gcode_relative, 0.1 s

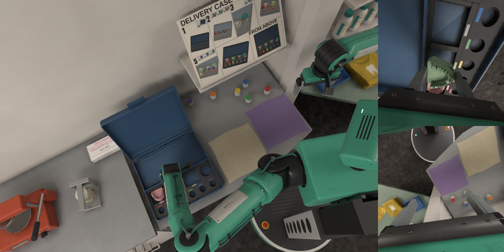R 344 46 420, 0 0 -100, 0 100 0, 110. L 149 672 74, -6 17 -98, -95 -30 0, 61. Base. Camera -110 453 1365, 39 7 -92, -15 -98 -14

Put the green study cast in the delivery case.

T2 G91 G1 X0.5 Y-0.2 Z-2.7 A0.0 B0.0 C-0.7 S54.3
